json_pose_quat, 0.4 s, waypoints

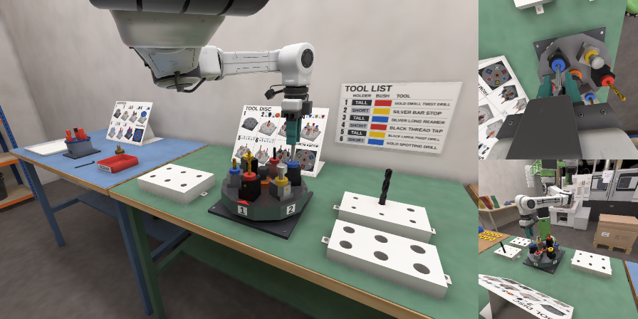R 783 -303 223, 0 0 -100, -71 71 0, 27. Base. Camera 188 6 415, 91 -21 -36, -24 -97 -4
{"arm": {"position": [0.783, -0.303, 0.223], "rotation": [0.000, 0.382, -0.924, 0.000], "gripper": 0.027}, "base": [0.000, 0.000, 0.000]}

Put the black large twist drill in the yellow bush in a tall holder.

{"arm": {"position": [0.780, -0.307, 0.257]}}
